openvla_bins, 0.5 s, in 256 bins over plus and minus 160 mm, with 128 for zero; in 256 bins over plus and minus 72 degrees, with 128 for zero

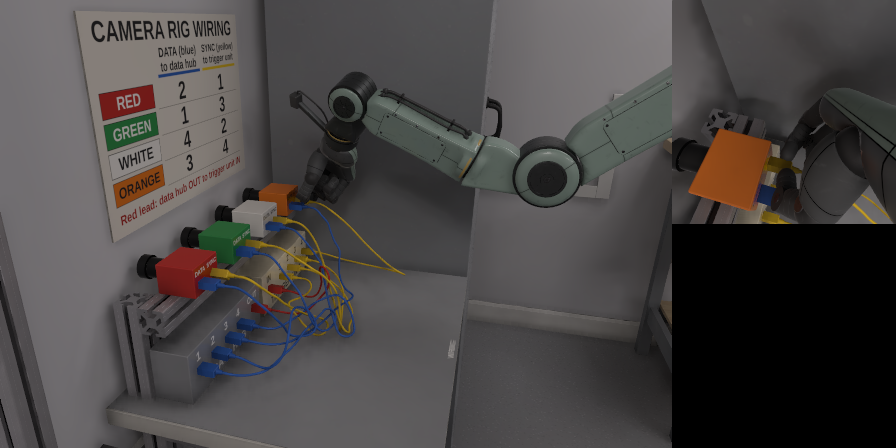R -65 -41 1078, -52 83 20, 33 -2 94, 2, tips 19 42 128, 25 71 132, 8 54 75, -13 51 67. Camera 512, 0 -93 -36

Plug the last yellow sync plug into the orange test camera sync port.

148 112 121 128 128 129 20 131 125 128 127 133 127 128 128 134 128 127 134
